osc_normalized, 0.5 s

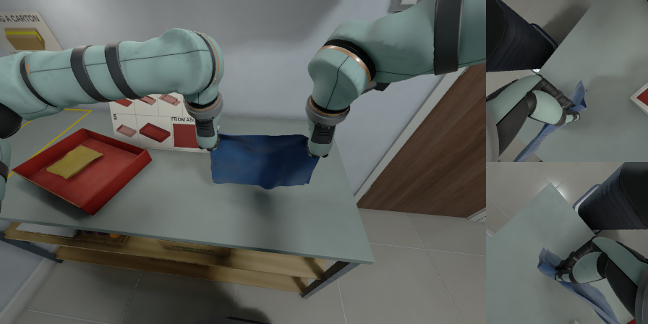R 518 -94 1035, 76 0 -65, -65 0 -76, 0, tips 12 32 106, 20 41 105, 6 41 107. L 518 135 1032, 77 -1 -64, 64 1 77, 0, tips 13 -29 105, 16 -42 105, 4 -40 105. Base. Head 8 36. Camera 178 12 1313, 68 11 -73, 14 -99 -3

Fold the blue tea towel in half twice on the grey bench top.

[-0.001, -0.005, -0.007, 0.000, 0.000, 0.000, 1.00, 0.000, 0.000, 0.000, 0.000, 0.000, 0.000, 0.000, 0.000, 0.000, 0.003, 0.002, 0.003, 0.017, 0.014, -0.005, 1.00, 0.000, 0.000, 0.000, 0.000, 0.000, 0.000, 0.000, 0.000, 0.000, 0.000, 0.000, 0.000, 0.000, 0.000]
